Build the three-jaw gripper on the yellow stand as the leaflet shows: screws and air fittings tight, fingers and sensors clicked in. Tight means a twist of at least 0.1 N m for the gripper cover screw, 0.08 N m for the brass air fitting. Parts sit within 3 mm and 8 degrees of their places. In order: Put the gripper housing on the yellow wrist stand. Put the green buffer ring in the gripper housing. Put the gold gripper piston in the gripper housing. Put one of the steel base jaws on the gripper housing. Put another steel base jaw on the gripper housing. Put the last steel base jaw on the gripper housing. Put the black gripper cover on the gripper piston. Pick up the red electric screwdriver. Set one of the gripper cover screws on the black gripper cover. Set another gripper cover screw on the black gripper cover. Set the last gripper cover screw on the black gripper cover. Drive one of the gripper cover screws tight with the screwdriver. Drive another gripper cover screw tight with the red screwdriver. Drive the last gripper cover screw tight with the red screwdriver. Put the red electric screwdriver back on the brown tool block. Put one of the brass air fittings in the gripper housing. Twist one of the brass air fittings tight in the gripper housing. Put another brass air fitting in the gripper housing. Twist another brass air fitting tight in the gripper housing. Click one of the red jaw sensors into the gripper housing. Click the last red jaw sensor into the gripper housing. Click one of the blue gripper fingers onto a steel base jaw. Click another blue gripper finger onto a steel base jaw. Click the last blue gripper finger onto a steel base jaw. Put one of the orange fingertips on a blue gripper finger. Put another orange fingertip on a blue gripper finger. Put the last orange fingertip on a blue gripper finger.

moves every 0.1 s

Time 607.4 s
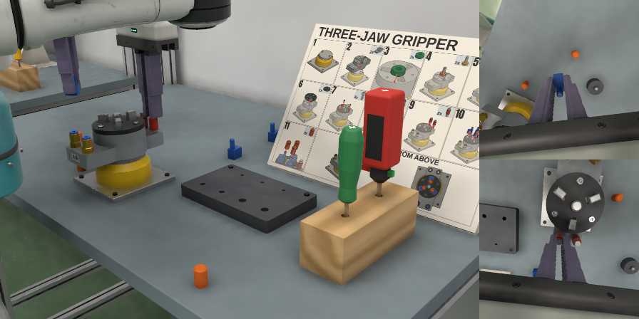C522 R459577493498600501431498572010e488515424 L411571529503600503509496600017e343517558

R500502500
R500502500
R500502500
hold
R500502500
R500503501
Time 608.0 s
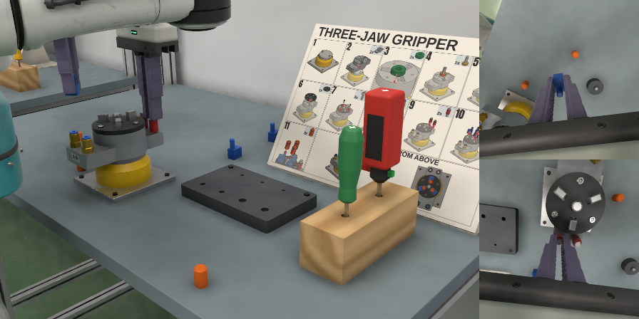C522 R459578493499600501431498572009e488516424 L411571529503600503509496600017e343517558

R500500500
hold
hold
hold
hold
hold
hold
R501499500
hold
R500499500
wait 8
R500499500500500500514
R500499500500500500510
hold
